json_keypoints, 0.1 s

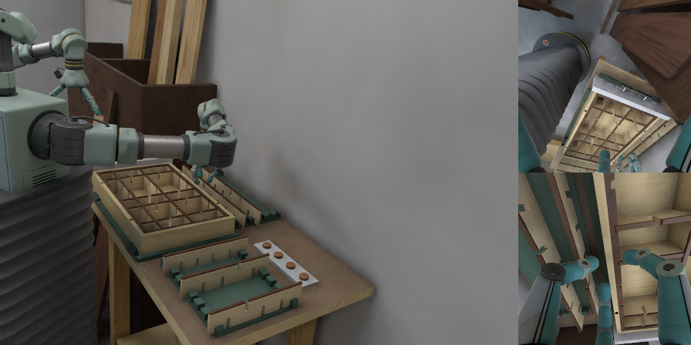R 536 -290 109, -1 4 -100, -39 92 5, 41, tips 0 -17 147, 30 17 147, -30 17 147. L 445 210 265, 0 0 -100, 89 45 0, 142, tips 0 109 127, 95 -55 129, -95 -55 129. Base. Camera -691 -1046 715, 85 38 -37, 44 -89 11
{"right": {"points": [537.6, -295.1, 229.3, 547.8, -317.8, 108.0, 524.2, -261.6, 110.8], "thumb": [0.0, -17.2, 146.8], "index": [29.7, 16.9, 146.9], "middle": [-29.5, 17.3, 146.5]}, "left": {"points": [444.7, 210.1, 384.7, 517.2, 245.8, 264.5, 372.3, 173.2, 264.8], "thumb": [0.0, 109.2, 127.0], "index": [94.9, -54.9, 129.0], "middle": [-94.9, -54.8, 129.0]}, "base": [0.0, 0.0, 0.000]}

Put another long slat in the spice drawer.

{"right": {"points": [570.9, -303.5, 228.8, 585.2, -323.5, 107.5, 551.1, -273.5, 110.4], "thumb": [0.0, -16.8, 146.0], "index": [30.0, 17.3, 146.5], "middle": [-29.3, 17.0, 146.5]}, "left": {"points": [444.6, 210.1, 384.7, 517.1, 245.8, 264.5, 372.2, 173.2, 264.8], "thumb": [0.0, 109.3, 126.9], "index": [95.7, -55.5, 128.0], "middle": [-95.7, -55.4, 128.0]}, "base": [-0.2, -0.2, 0.000]}
